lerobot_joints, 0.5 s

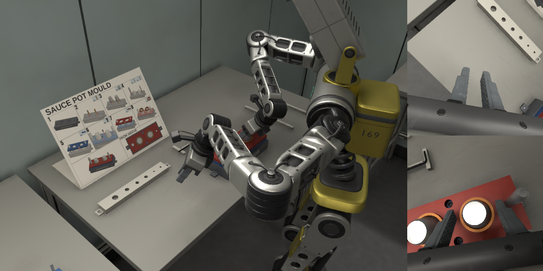R joints 93 12 -117 132 -123 99 152, 325 -87 87, 51 -27 -82, -47 -88 0, 65. L joints 117 75 -118 131 -113 73 72, 418 302 184, 46 10 -88, 21 -98 0, 20. Torso joints 469. Base. Camera 76 1055 944, 28 -75 -60, -94 -35 1
{"right_j1.pos": 93.4, "right_j2.pos": 11.5, "right_j3.pos": -117.4, "right_j4.pos": 131.6, "right_j5.pos": -122.5, "right_j6.pos": 99.0, "right_j7.pos": 152.4, "right_grip.pos": 59, "left_j1.pos": 116.9, "left_j2.pos": 74.6, "left_j3.pos": -118.5, "left_j4.pos": 131.3, "left_j5.pos": -113.4, "left_j6.pos": 73.4, "left_j7.pos": 72.4, "left_grip.pos": 18, "t1.pos": 469.4, "forward.pos": 0.0, "left.pos": 0.0, "turn_left.pos": 0.0}

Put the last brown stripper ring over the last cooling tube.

{"right_j1.pos": 105.0, "right_j2.pos": 25.4, "right_j3.pos": -110.0, "right_j4.pos": 133.8, "right_j5.pos": -115.7, "right_j6.pos": 90.6, "right_j7.pos": 127.9, "right_grip.pos": 59, "left_j1.pos": 116.9, "left_j2.pos": 74.6, "left_j3.pos": -118.5, "left_j4.pos": 131.3, "left_j5.pos": -113.5, "left_j6.pos": 73.4, "left_j7.pos": 72.4, "left_grip.pos": 18, "t1.pos": 469.7, "forward.pos": 0.0, "left.pos": 0.0, "turn_left.pos": 0.0}
